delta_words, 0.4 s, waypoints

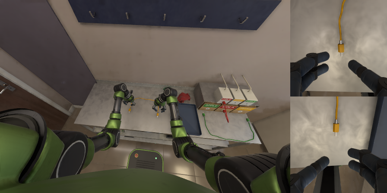R 125 786 378, 6 99 -13, 100 -7 -2, 32, tips 0 -25 146, 12 24 147, -12 24 147. L -152 808 455, -14 99 9, 93 16 -32, 32, tips 0 25 145, 12 -24 147, -12 -24 146. Base. Camera 950, 0 83 56, 100 0 0

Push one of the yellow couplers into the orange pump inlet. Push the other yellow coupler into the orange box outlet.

R right 3 down 85 away 46 tipnear 1 ccw 2 open 1t500500500i500501500m500500500 L left 3 down 65 away 19 tipnear 12 cw 4 tipright 1 close 1t500500500i500499500m500500500 B500501500
